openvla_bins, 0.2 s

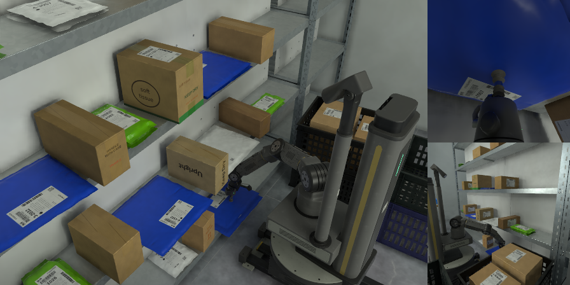R 97 335 2392, -14 82 56, 26 57 -78, 0. Base. Camera 1781, 0 -80 -60

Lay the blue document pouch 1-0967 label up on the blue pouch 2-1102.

128 119 122 128 128 128 0 128 128 128
